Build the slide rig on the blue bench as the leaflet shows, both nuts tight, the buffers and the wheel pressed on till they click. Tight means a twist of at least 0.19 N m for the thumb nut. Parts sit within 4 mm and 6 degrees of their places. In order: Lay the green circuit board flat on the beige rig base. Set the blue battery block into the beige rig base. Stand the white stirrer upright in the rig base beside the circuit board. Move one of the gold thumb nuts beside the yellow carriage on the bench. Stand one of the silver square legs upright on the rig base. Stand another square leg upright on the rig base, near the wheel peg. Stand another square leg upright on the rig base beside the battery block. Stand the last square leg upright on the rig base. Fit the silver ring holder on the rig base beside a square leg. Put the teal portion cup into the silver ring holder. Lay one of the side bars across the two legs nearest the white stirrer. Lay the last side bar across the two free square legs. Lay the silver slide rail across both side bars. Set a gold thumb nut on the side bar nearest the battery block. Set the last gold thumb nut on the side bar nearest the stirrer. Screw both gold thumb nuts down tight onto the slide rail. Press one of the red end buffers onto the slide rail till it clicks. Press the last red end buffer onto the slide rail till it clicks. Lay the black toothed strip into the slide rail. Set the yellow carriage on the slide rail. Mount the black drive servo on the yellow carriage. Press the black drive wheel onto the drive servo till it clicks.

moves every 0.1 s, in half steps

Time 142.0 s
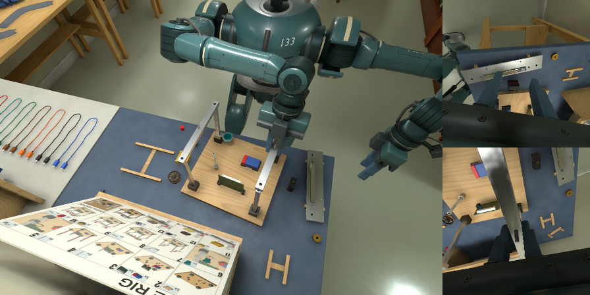C559 R527639328489596476592501460019e468588380 L589656322472595487451474417044e659622379

hold
hold
R498502500
R498504500
R498506500
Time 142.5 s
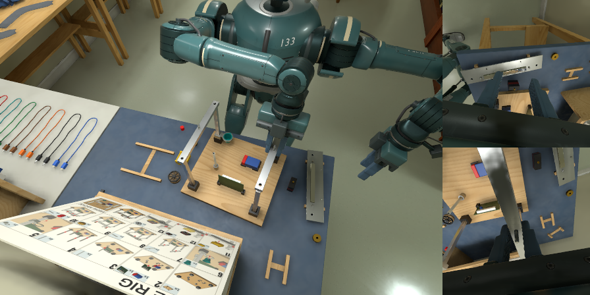C559 R527639328489597476592501460019e468589380 L589656322472595487451474417044e659622379

R498508500
R500510500
R500510500
R500512500
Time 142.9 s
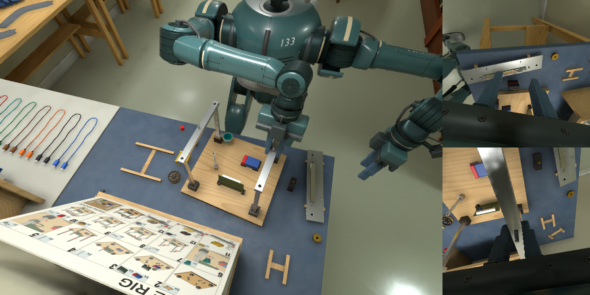C559 R527641328489597476592500460019e467590379 L589656322472595487451474417044e659622379

R500512500
R500510500
R500510500
R500512500
